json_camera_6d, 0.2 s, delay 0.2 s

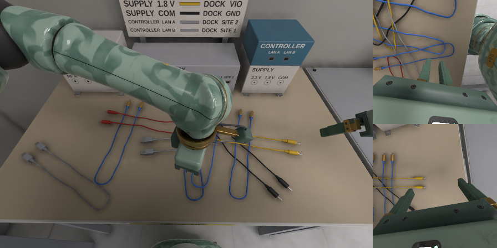R 397 19 413, 0 23 97, 100 -1 0, 110. L 16 93 411, -1 60 80, -30 76 -57, 20. Base. Head 0 53. Camera 472, 0 -59 -80
{"right": {"position": [0.397, 0.019, 0.413], "rotation": [-0.010, -0.973, 0.231, 1.000, -0.009, 0.004], "gripper": 0.110}, "left": {"position": [0.016, 0.093, 0.411], "rotation": [0.953, 0.248, -0.174, -0.303, 0.763, -0.571], "gripper": 0.020}, "base": [0.000, 0.000, 0.000], "head": [0.000, 0.934]}

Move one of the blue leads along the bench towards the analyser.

{"right": {"position": [0.397, 0.020, 0.412], "rotation": [-0.010, -0.973, 0.229, 1.000, -0.009, 0.005], "gripper": 0.110}, "left": {"position": [0.016, 0.093, 0.409], "rotation": [0.953, 0.249, -0.173, -0.303, 0.765, -0.569], "gripper": 0.020}, "base": [-0.033, -0.010, -0.002], "head": [0.000, 0.932]}
